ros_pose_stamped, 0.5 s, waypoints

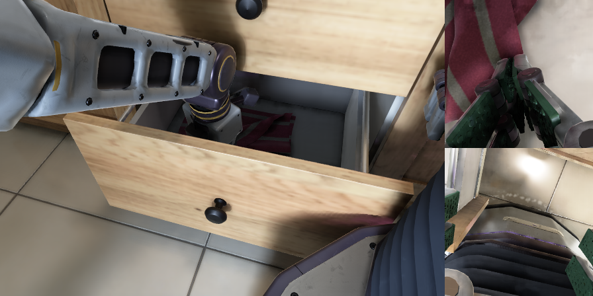R 347 54 346, 0 0 -100, 0 -100 0, 112. L 410 392 129, 17 -4 -98, -45 -89 -4, 2. Camera 26 261 616, 62 21 -75, 29 -96 -2
right_pose: {position: {x: 0.3473, y: 0.0535, z: 0.3458}, orientation: {x: 1.000, y: 0.000, z: -0.001, w: 0.001}}
right_gripper: {position: 0.1119}
left_pose: {position: {x: 0.4100, y: 0.3918, z: 0.1289}, orientation: {x: 0.969, y: -0.231, z: 0.087, w: 0.000}}
left_gripper: {position: 0.0018}

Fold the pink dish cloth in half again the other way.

right_pose: {position: {x: 0.3471, y: 0.0535, z: 0.3459}, orientation: {x: 1.000, y: 0.000, z: -0.001, w: 0.001}}
left_pose: {position: {x: 0.4242, y: 0.4022, z: 0.1660}, orientation: {x: 0.919, y: -0.351, z: 0.158, w: -0.085}}
left_gripper: {position: 0.0000}
